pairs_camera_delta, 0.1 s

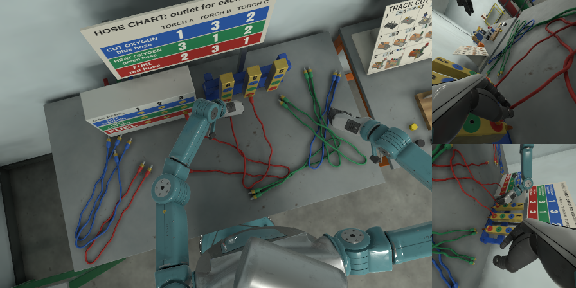R 407 -104 1060, 13 -47 87, -98 -21 4, 10, tips 15 29 124, 15 65 125, 7 44 74. L 57 -123 1236, -7 0 100, -96 28 -7, 0, tips 15 -35 126, 17 -52 126, 6 -45 62. Base. Camera 1274, 0 -19 -98

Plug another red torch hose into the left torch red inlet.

R: position x=+0 y=-1 z=+1 grip=-1 thumb thumb_x=+0 thumb_y=+0 thumb_z=+0 index index_x=+0 index_y=+0 index_z=+0 middle middle_x=+0 middle_y=+0 middle_z=+0 | L: position x=-5 y=-11 z=+2 rotation rx=+0.3 ry=-0.1 rz=-0.1 grip=+1 thumb thumb_x=+4 thumb_y=-37 thumb_z=-18 index index_x=+7 index_y=+34 index_z=-19 middle middle_x=+0 middle_y=+0 middle_z=+1
